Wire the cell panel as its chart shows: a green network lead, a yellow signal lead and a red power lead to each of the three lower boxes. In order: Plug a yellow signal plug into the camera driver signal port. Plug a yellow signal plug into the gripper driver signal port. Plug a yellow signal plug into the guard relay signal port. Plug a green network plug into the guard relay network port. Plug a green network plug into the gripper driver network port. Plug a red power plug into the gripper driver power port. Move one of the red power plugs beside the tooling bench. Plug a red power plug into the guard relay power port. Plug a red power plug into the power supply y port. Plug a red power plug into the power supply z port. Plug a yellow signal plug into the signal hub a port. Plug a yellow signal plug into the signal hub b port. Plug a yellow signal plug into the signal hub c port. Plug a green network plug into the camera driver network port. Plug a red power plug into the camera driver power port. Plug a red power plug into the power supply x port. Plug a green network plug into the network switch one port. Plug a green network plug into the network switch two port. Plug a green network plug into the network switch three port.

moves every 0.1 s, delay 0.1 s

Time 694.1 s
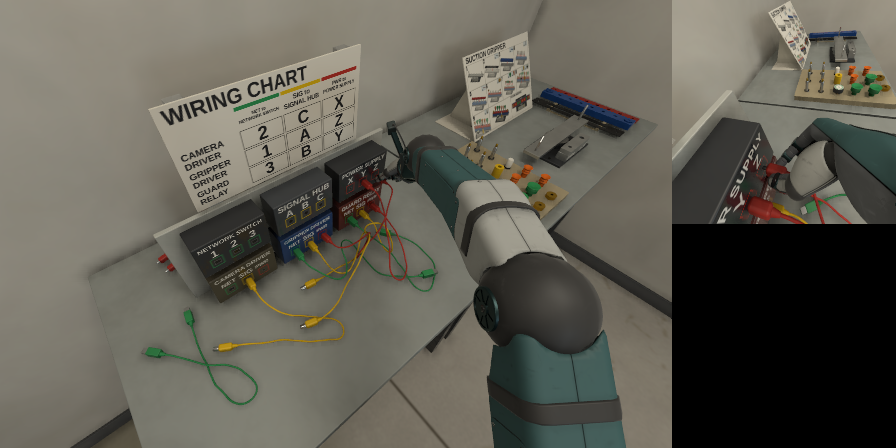C548 R533635407439571535575537555003t515534624i516559625m507545563e549569284 E553549

R497499502t504529487i503470485
R496499502501501501500t506532485i504467482
R496500502501501501500t507535482i506464479
R497500502500501501500
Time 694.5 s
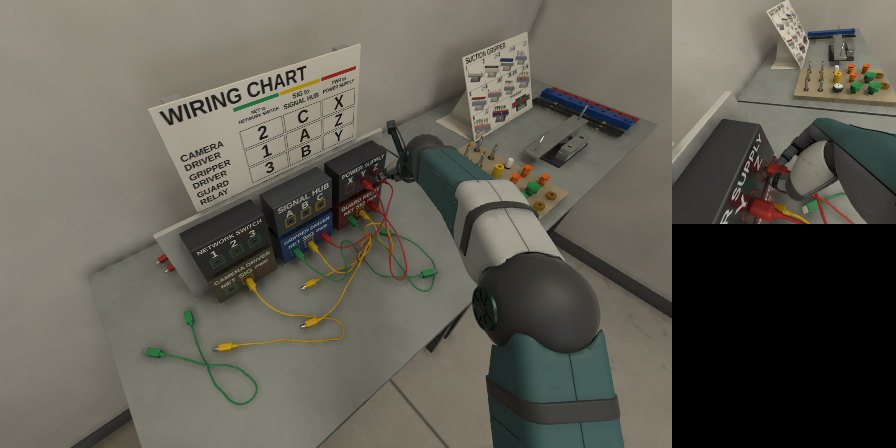C548 R533635407439570536575538553002t514535624i516559625m507545563e549569284 E553549

R497501503500501501500
R497501503500501501500
R496501503500501501500
R496501504500501501500
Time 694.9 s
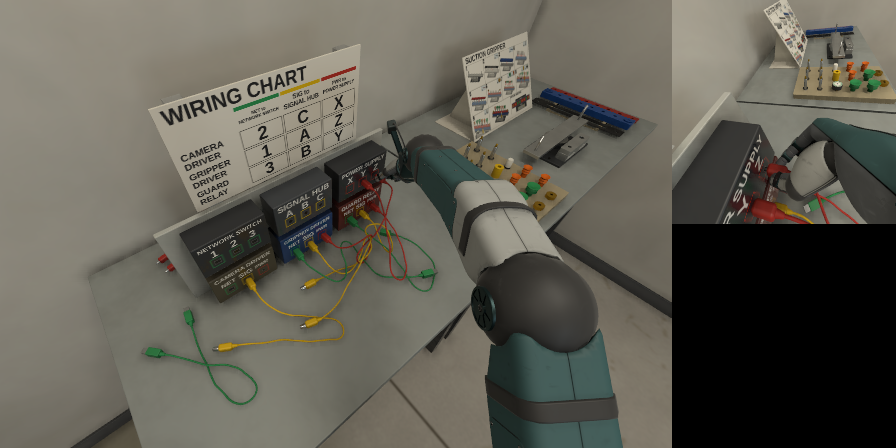C548 R533635408438569537576540552002t514535623i516559625m507545563e549570284 E553549

R496500504
R496500504
R495501504
R495501504t510535482
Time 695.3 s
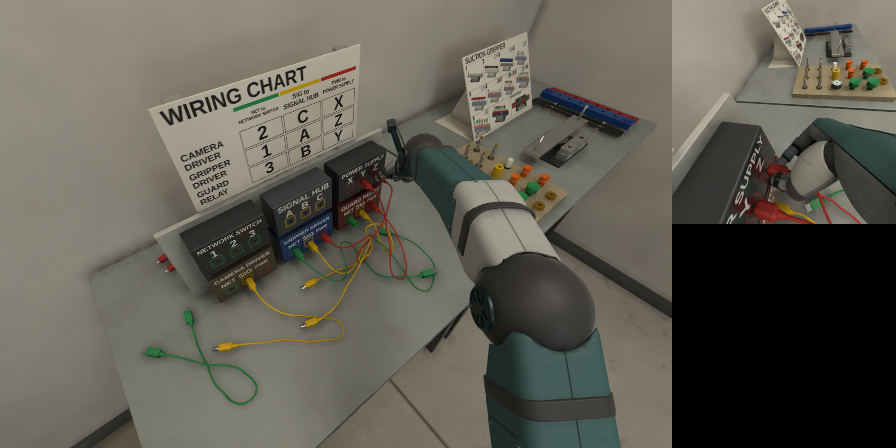C548 R532635408438569538576540551002t513535623i516559625m507545563e549570285 E553549

R496500504501500501500
R496500504
R495500504
hold
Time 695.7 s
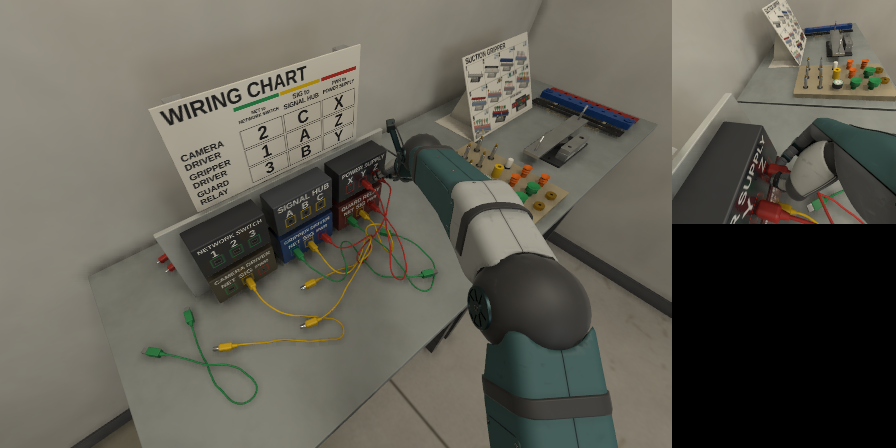C548 R532635409438568538576541551002t514535623i516559625m507545563e549571285 E553549

R495501505
R494501506
R499501501500500500500t507535482
hold
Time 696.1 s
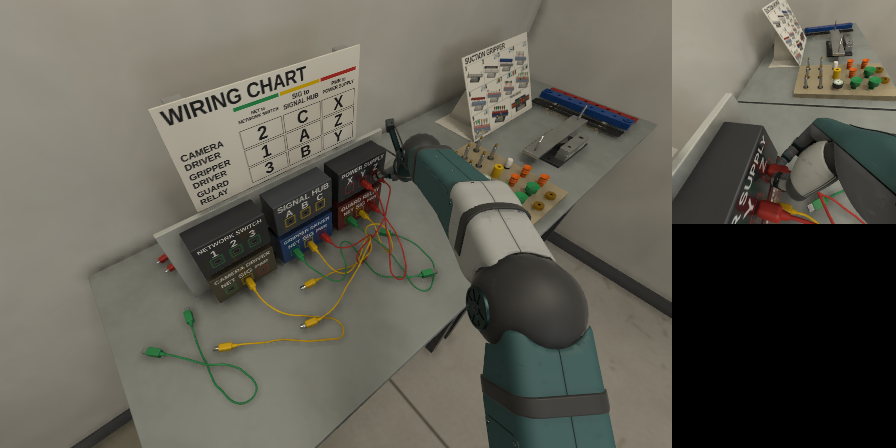C548 R531635409438568538576541551002t513535623i516559625m507545563e548572286 E553549

hold
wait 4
R498501501
R499501500500499499500
R500501500500498499500
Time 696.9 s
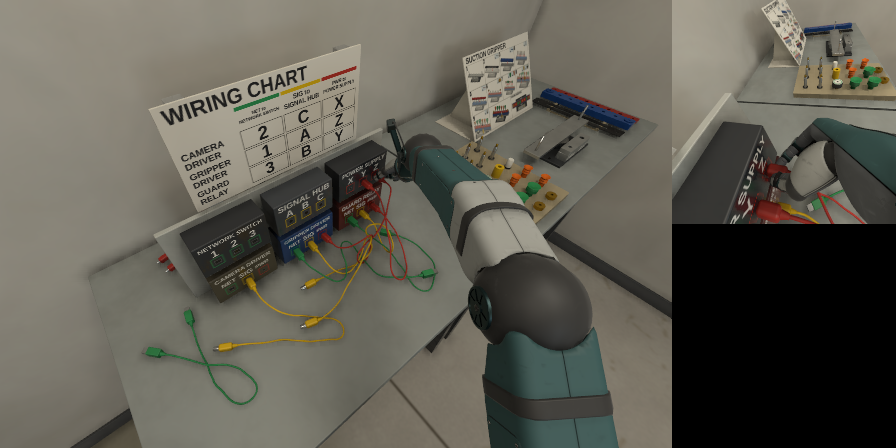C548 R532635408438568538576541551002t513535623i516559625m507545563e549571285 E553549

R500500499500498499500
R501500499500498499500
Rt505530486i506469484
R501500498t503525490i504474488m500501499
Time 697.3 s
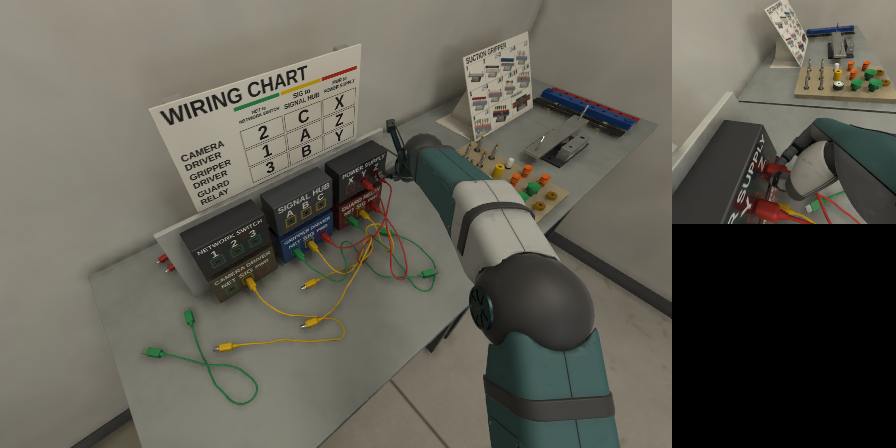C548 R532635408438570537576539552002t514535623i516559625m507545563e549570284 E553549

Ri505474488
Rt503529487i505470485
R501500499t504533484i506467482m500500501
R502500499500500500500t505536481i508464479
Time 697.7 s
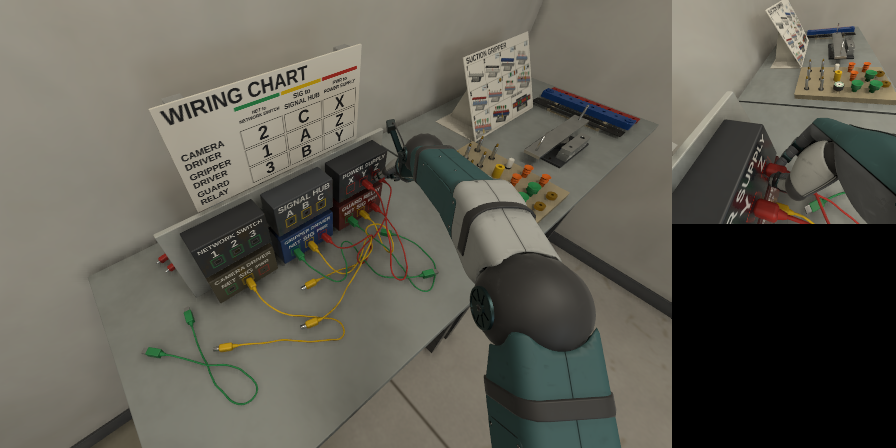C548 R533635408438570537575539553003t515534624i516559625m507546562e549570284 E553549

R501500499
hold
R500500499
R500500500t503529487i505470485
Rt501512496i502488496
Rt500499500i499501500
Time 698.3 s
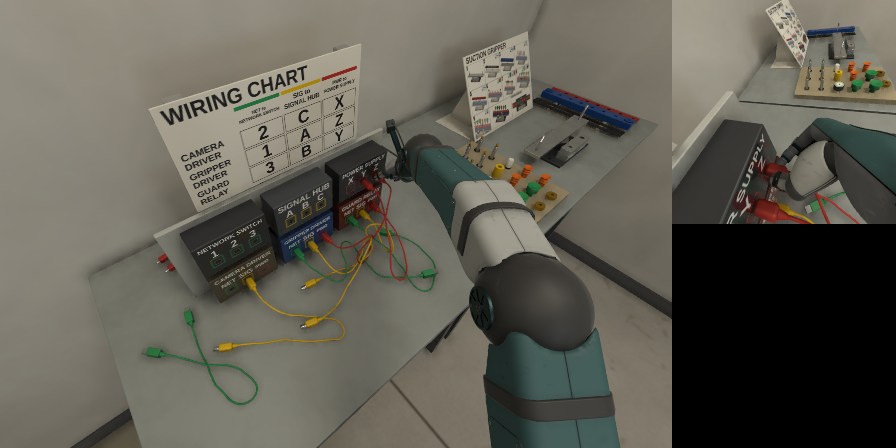C548 R532635408438570537575539553003t514535624i516559625m507546563e549571284 E553549

Rt500497500i499503500
Rt500496500i499504500
Rt501492500i500508500m500500502
Rm500497505
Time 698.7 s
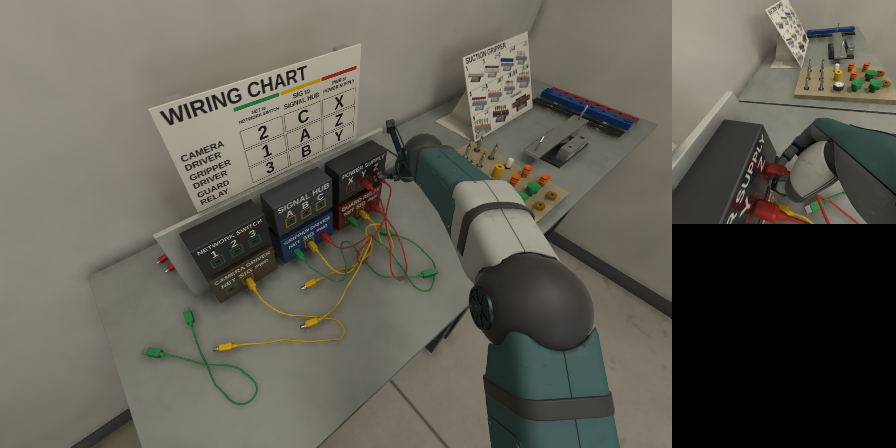C548 R532635408438570536575539553008t514531624i516562625m507546563e549571284 E553549

R500499500i500504500m500497506
Rt500499501m500499508
R504495497
R509490493500500499500
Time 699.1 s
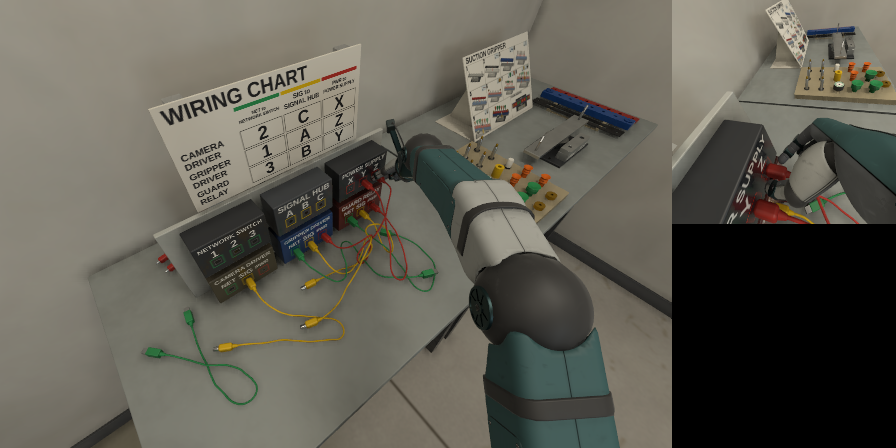C548 R532635408438570537575539553016t515525624i516568626m507543570e549571284 E553549

R515484488m499500502
R519480485500501498500
R523475482499499497500m500500501
R525471481498496494500
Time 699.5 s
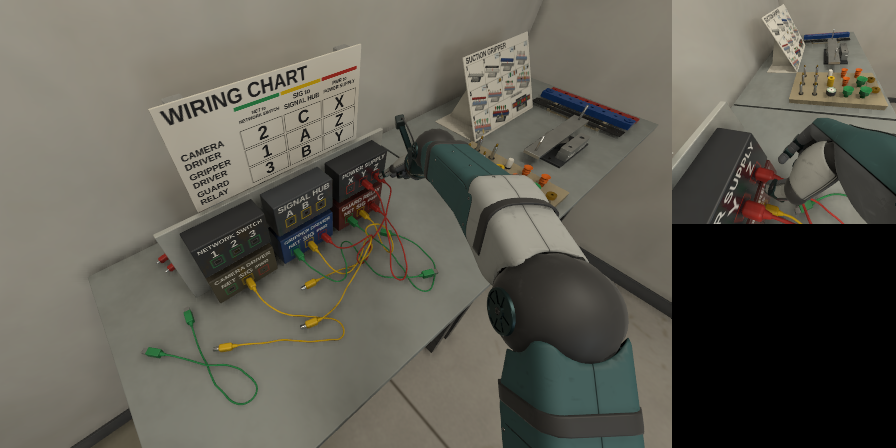C548 R538629404440571537576538552016t515525625i516568626m506543574e551564280 E553549

R522474481497492491500
R517481483496489490500
R509490483497487489500
R503497480499486490500
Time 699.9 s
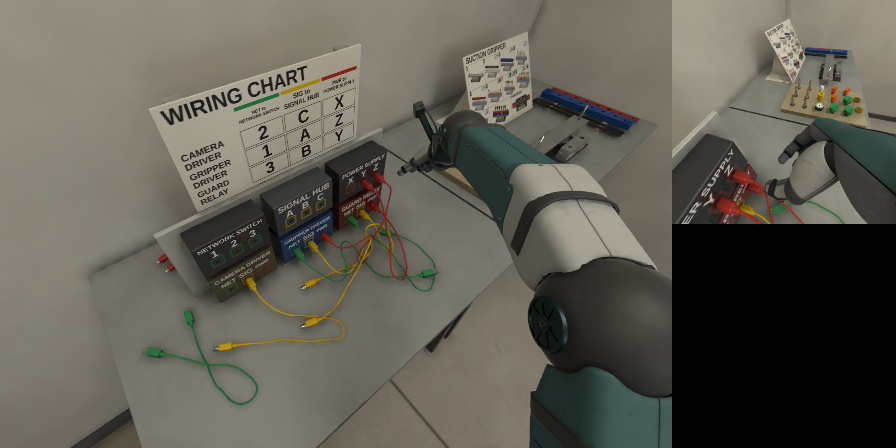C548 R547619396445578529575531559016t515525625i516568626m506543574e555557274 E553549

R495500475500486490500
R489502473500485491500
R484503472499485491500
R481504471499485492500
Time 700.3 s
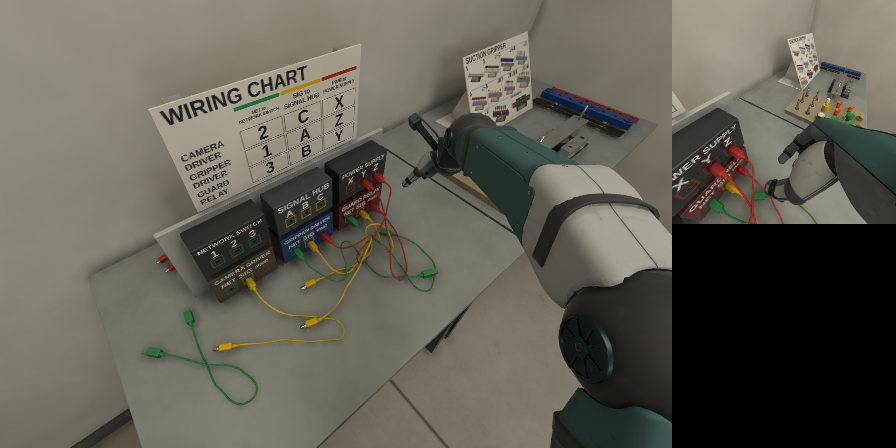C548 R546619386452586518565521573016t515525625i516568626m506543574e554551267 E553549

R479504471500485492500
R477505472500485492500
R475505473500485493500
R474505473500485493500
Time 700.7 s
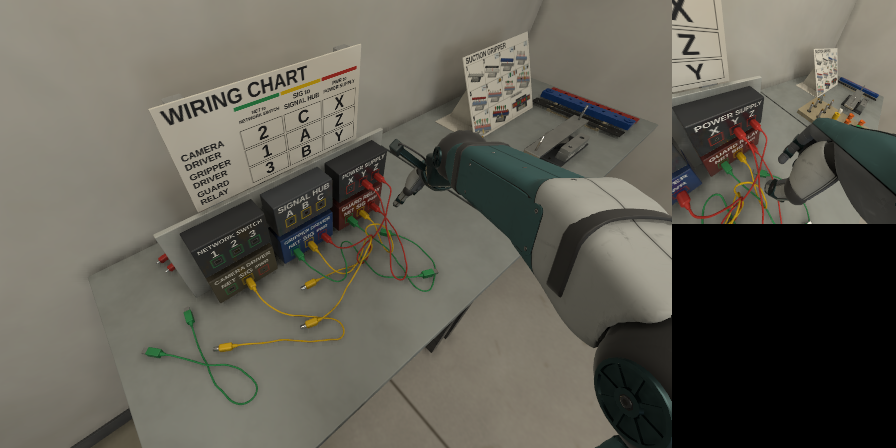C548 R538621374460591508549514586016t515525625i516568626m506543574e552545258 E553549

R474506472500484493500
R474507472500484493500
R474509472500484493500
R475511472501485493500
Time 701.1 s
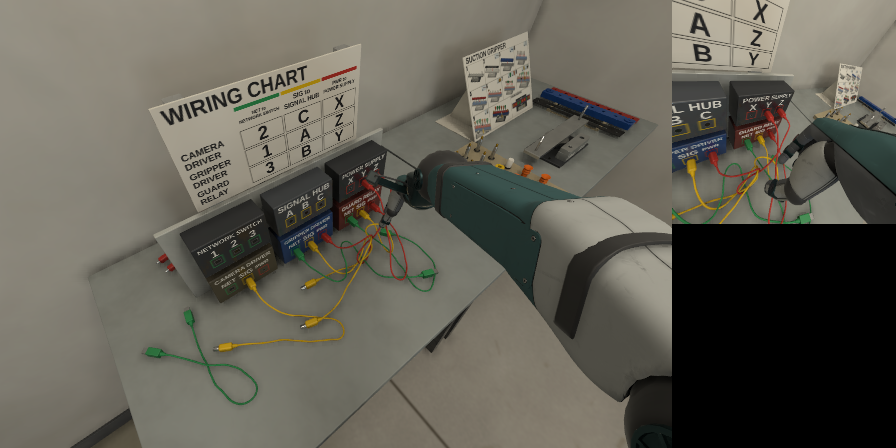C548 R529624362469595501530509595016t515525625i516568626m506543574e549541251 E553549

R475515473501485493500
R473518473501484494500
R473522474502484494500
R473525474502484494500
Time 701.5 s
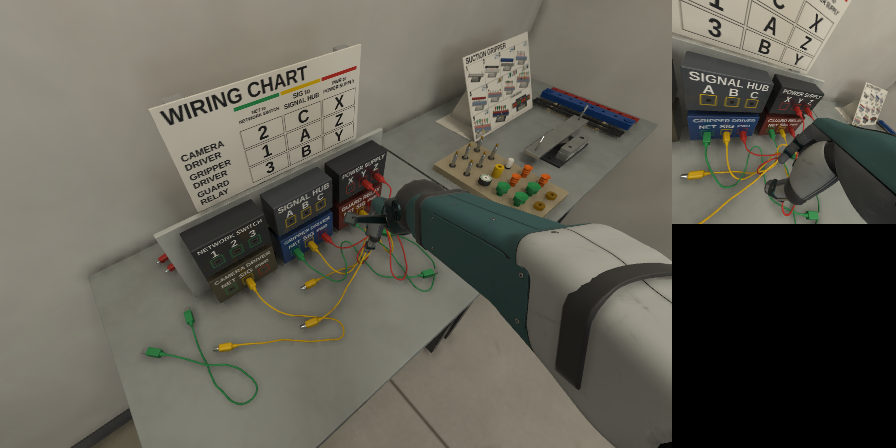C548 R519630350479598497509505599016t515525625i516568626m506543574e547539245 E553549

R473527474502485494500
R471529474502485495500
R471529475503485495500
R471529477503486496500
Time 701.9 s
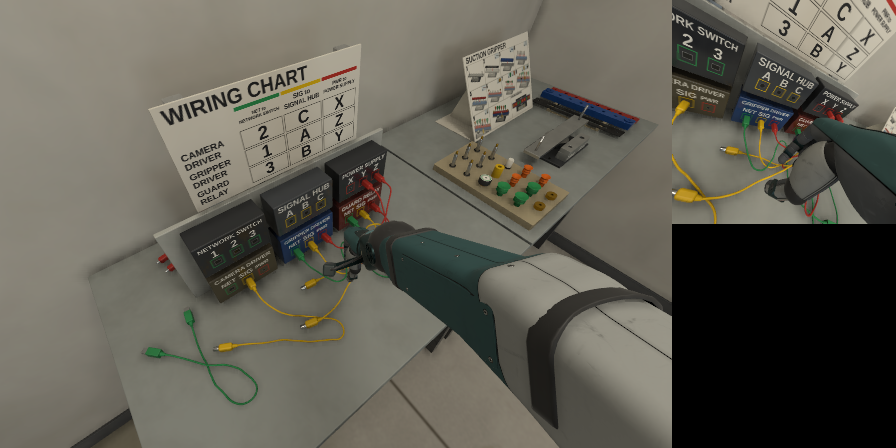C548 R509642340488599496487502599016t515525625i516568626m506543574e544539244 E553549

R472531478502487497500
R473533478501488497500
R475532480501490498500
R479529483501492499500
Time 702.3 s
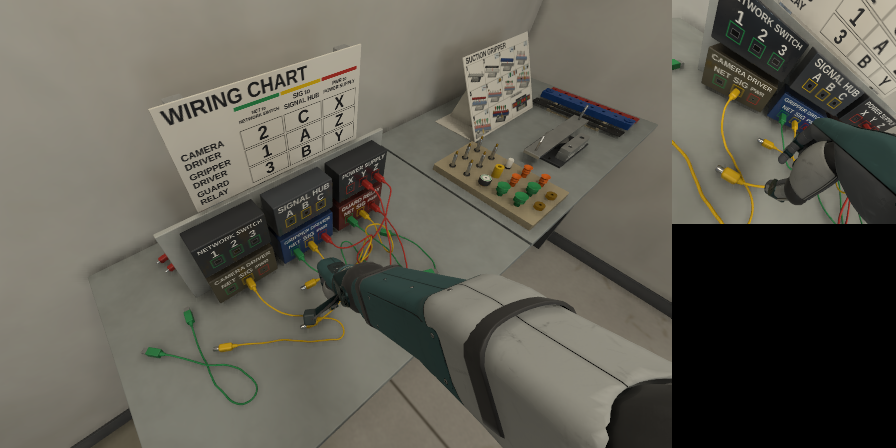C548 R498655330494600498468500595016t515525625i516568626m506543574e539541247 E553549

R484522488501495499500
R489516492500497500500
R494508496500498500500
R498503498
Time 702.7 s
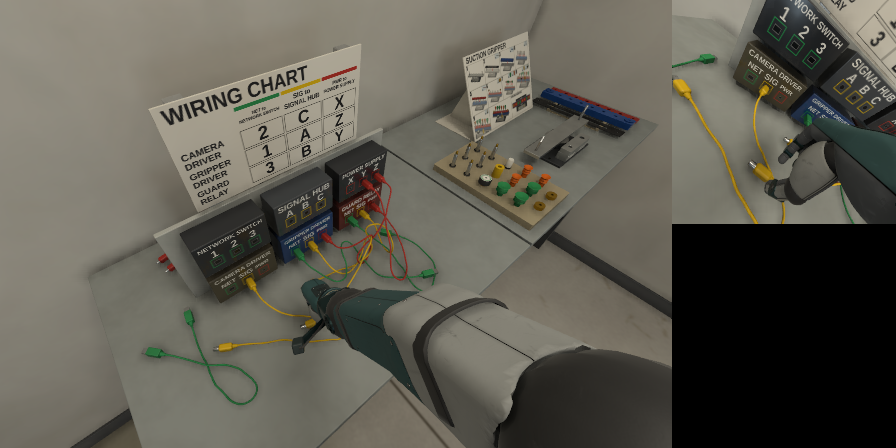C548 R491664325496600498460500592016t515525625i516568626m506543574e534544252 E553549

hold
hold
Rt500503500i499497500
R498501500t501509498i501493498
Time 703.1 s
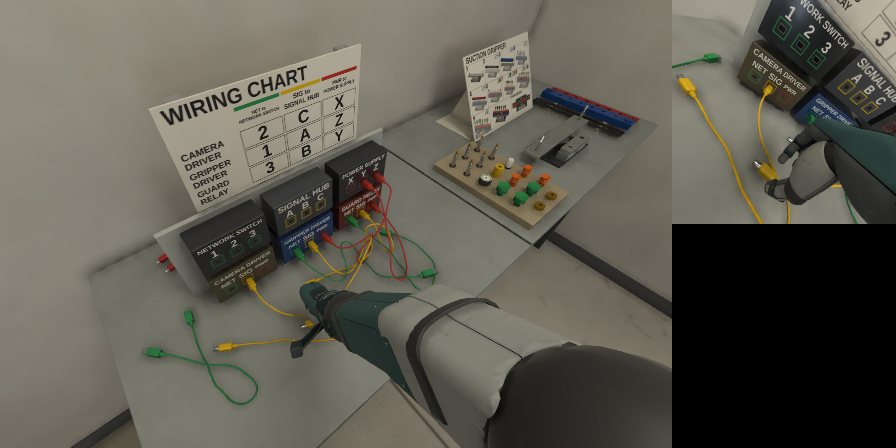C548 R491665325496600498459500591016t515525625i516568626m506543574e534544252 E553549

R497502499t500503500i500497500
R496503499
R496504498500499500500
R496504499t500499500
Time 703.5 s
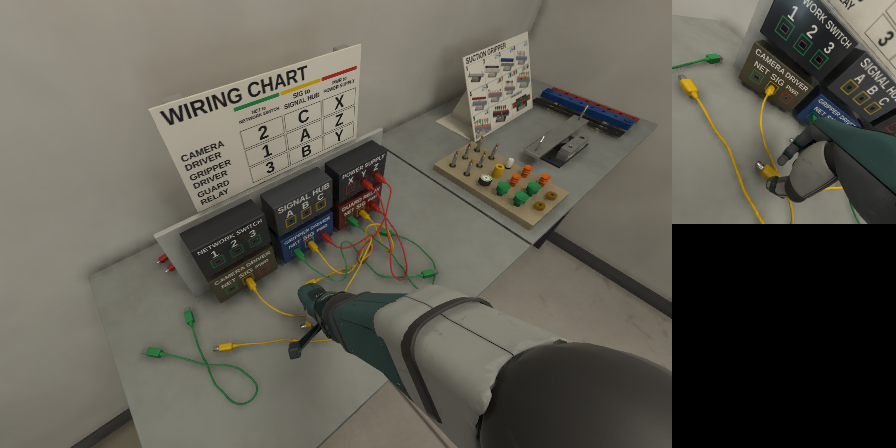C548 R490666325496600498459500591010t515529625i516565625m507543574e533545252 E553549

R496504499
R496504499500499500500
R496504498
R496504498
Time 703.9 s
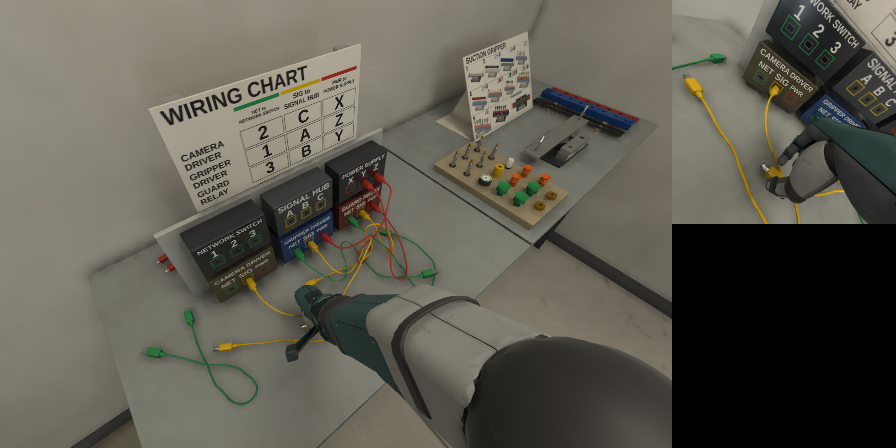C548 R488668324496600498457500590011t515529625i515565626m507543574e532546254 E553549

R497504499
R498503499500500500500
R499503499
R499503499
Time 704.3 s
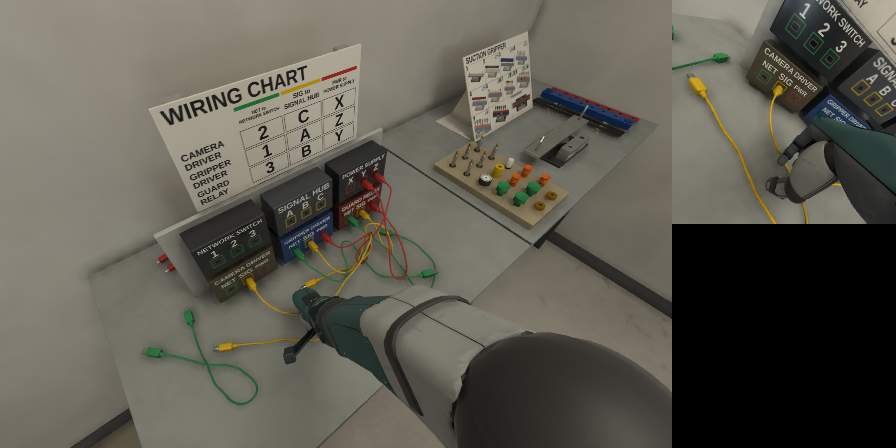C548 R487670324496600498457500590011t515528625i515565626m507543574e531547254 E553549

R500503500
R500502500
R500500500
hold
hold
